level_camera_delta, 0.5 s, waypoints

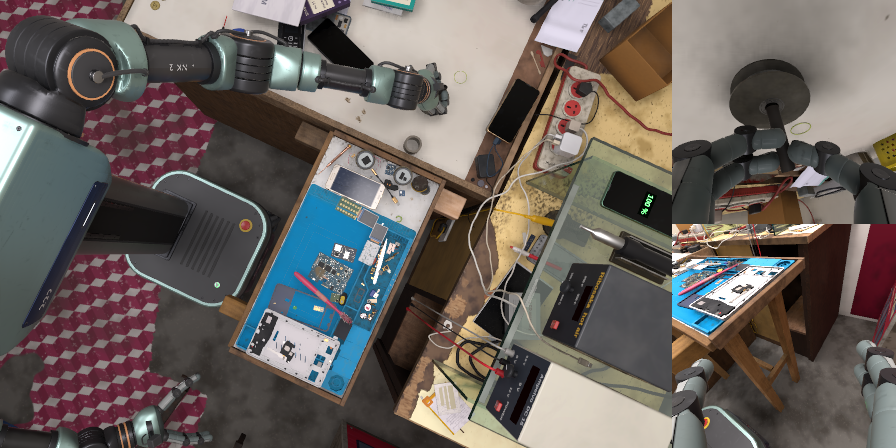R -326 1123 -371, 84 50 20, 15 14 -98, 126, tips 0 -75 146, 12 74 147, -12 74 147. L 256 1100 397, 51 81 29, -18 -22 96, 4, tips 0 12 130, 12 -7 130, -12 -11 131. Camera 1912, 0 100 6, 100 0 0

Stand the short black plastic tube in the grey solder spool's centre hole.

R500500500 L502502501500500500496t500498499i500500501m500503498
